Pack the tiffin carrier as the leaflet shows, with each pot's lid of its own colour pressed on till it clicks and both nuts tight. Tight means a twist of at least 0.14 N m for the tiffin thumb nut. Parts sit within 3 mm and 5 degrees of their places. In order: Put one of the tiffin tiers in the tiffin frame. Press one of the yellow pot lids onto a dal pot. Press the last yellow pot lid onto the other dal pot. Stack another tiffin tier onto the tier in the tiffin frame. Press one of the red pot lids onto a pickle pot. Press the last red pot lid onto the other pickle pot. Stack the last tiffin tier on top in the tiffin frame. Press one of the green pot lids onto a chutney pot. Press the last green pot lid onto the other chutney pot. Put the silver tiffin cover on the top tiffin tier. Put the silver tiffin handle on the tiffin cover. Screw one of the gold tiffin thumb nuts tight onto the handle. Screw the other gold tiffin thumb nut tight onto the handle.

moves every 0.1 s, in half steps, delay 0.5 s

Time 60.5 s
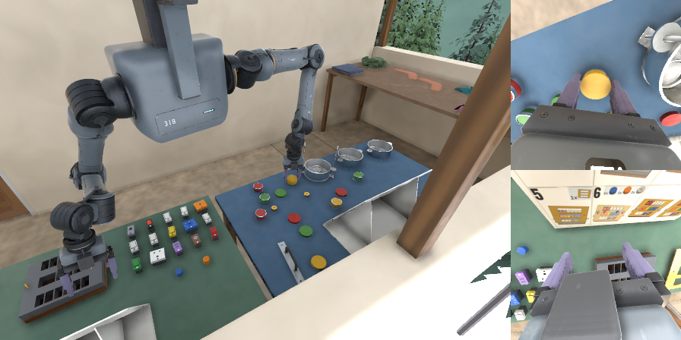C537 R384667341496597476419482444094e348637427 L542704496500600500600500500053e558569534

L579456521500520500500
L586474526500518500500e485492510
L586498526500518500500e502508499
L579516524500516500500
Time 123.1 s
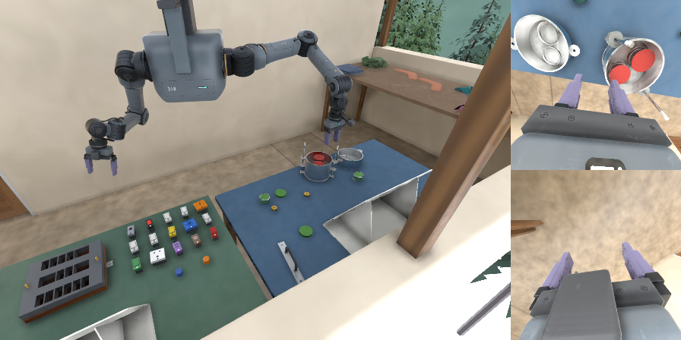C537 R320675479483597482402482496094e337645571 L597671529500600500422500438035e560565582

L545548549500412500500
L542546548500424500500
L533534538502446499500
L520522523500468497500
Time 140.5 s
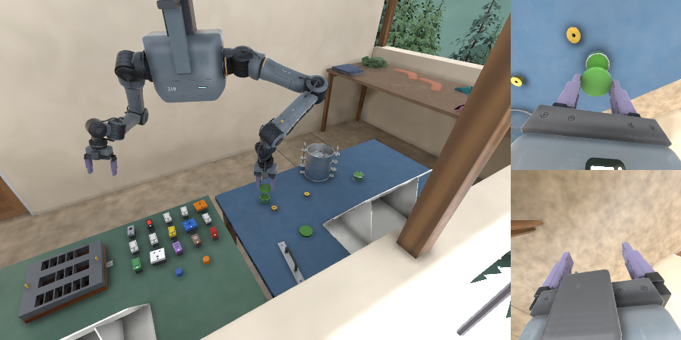C537 R320675479483597482402482496094e336645571 L508695468500600500403500526053e561595508

L500510500
L500508503
hold
hold
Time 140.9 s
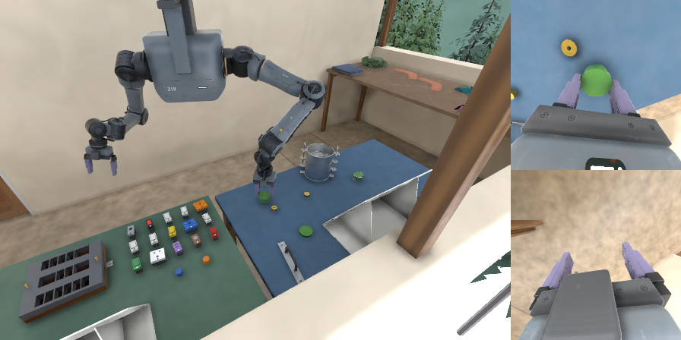C537 R320675479483597482402482496094e336645571 L507703464500600500403500526053e558599505

L500484503
L503462503
L512436505
L525422513
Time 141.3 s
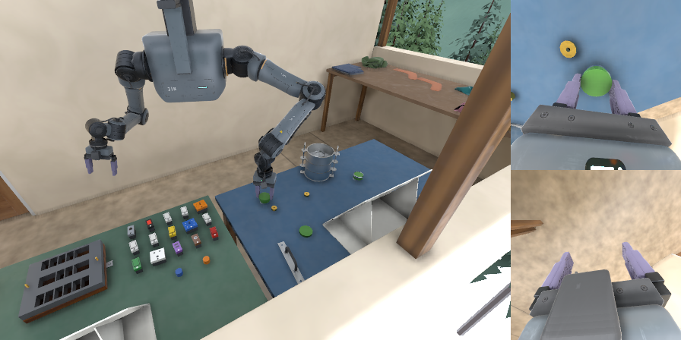C537 R320676479483597482402482496094e336645571 L507704464500600500403500526053e558600505

L545424527
L561428537
L569432543
L573436545
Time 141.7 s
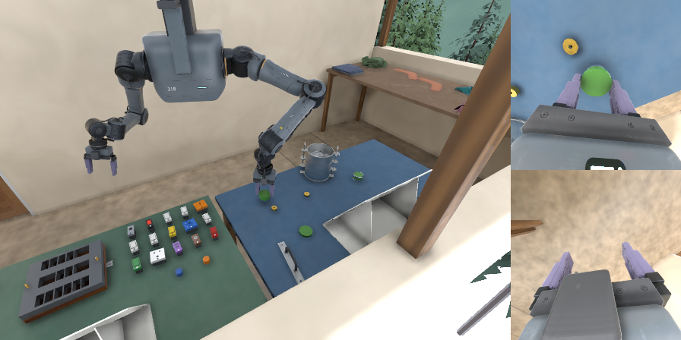C537 R320675479483597482402482496094e336645571 L508696465500600499403500526053e560596507

L573440545
L575444547
L579448548
L580450550
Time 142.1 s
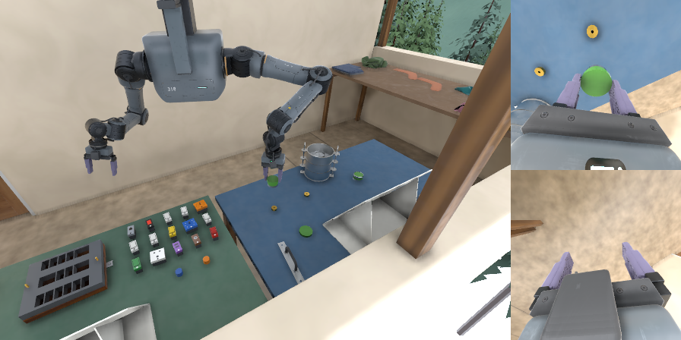C537 R320675479483597482402482496094e337645571 L520679473500600500403500526053e568584522

L581456551
L584464551e485468587
L587480552e482466574
L588496553e480462557
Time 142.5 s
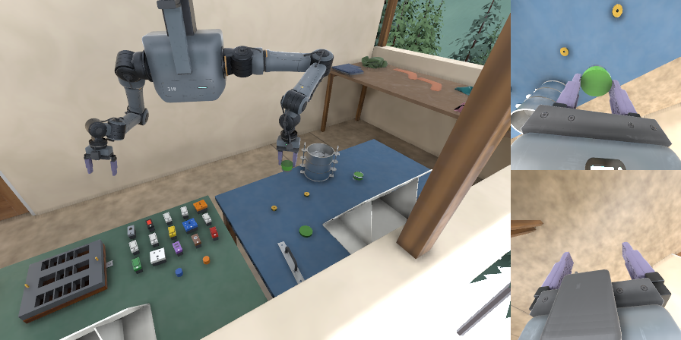C537 R320675479483597482402482496094e337645571 L537666483500600500403500526053e571573543

L588510553e482470547
L582518548
L561518537
L537514524
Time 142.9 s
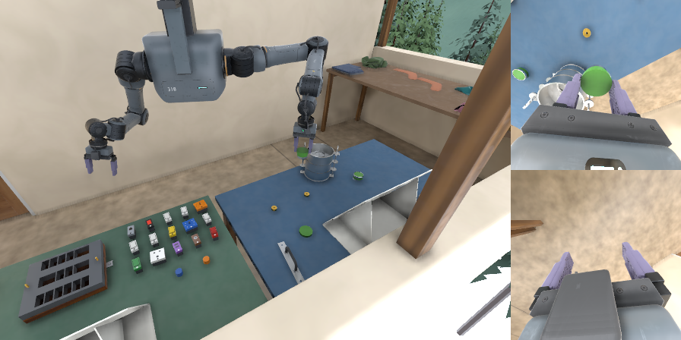C537 R320676479483597482402482496094e336645571 L554659493500600500403500526053e569566558

L518506511
hold
hold
hold
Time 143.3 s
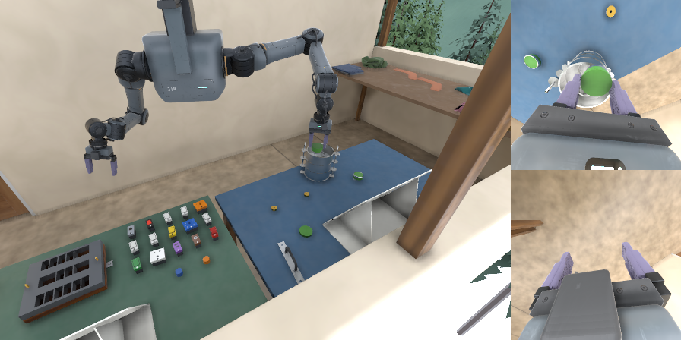C537 R320675479483597482402482496094e336645571 L572661504500600500403500526053e565560569

L502512499500498500500
L502528499
L502544499
L502554499
L500546500
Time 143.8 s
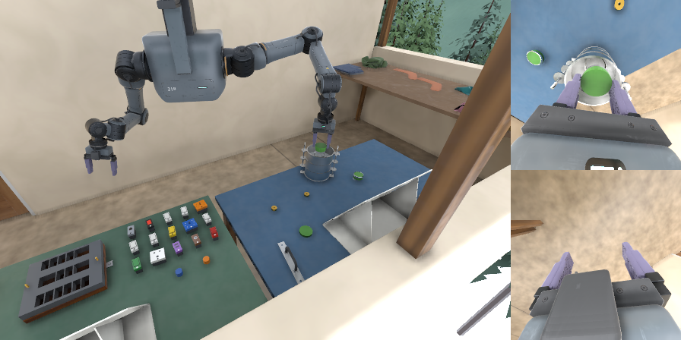C537 R320675479483597482402482496094e336645571 L575663507500600500403500526053e564559571

L500532500500498500500
L500522500
L500514500500500500500
L500506500
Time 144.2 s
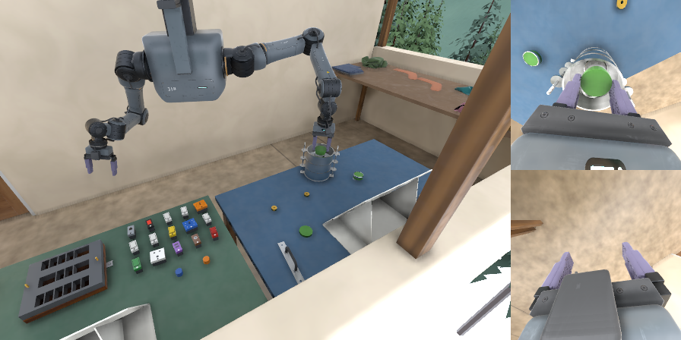C537 R320675479483597482402482496094e336645571 L576670506500600500403500525053e566561566

hold
hold
L500502500500500500514
L500502500500500500505
